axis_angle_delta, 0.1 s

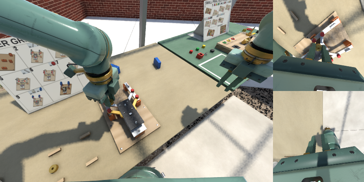R 423 -341 151, 0 0 -100, -76 -65 0, 19. L 386 93 119, 0 1 -100, 93 -36 -1, 20. Base. Camera 183 -2 431, 62 -1 -78, -2 -100 0

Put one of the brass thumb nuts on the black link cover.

right position: 0.0 0.0 0.0; rotation: 0.82 -0.56 0.11 0.1
left position: 0.5 -4.0 0.2; rotation: -0.18 -0.06 0.98 3.0; gripper: 1.0
base: 0.0 0.0 0.0
